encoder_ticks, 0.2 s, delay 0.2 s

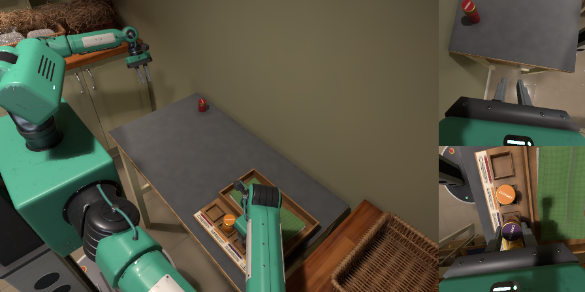R joints 69 87 -70 132 -86 85 -46, 389 -377 81, -1 13 -99, 100 0 -1, 41. L joints 102 75 -102 88 -62 85 -79, 558 479 129, -1 -43 -90, -100 2 0, 22. Torso joints 575. Base. Camera 40 -624 863, 48 52 -71, 76 -65 3
2833,3040,1254,3544,1074,3015,1523,41,3207,2900,892,3048,1346,3014,1146,22,575,0,0,2048

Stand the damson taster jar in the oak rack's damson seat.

2818,3041,1245,3545,1058,2997,1521,30,3207,2899,892,3048,1346,3014,1146,22,575,0,0,2048
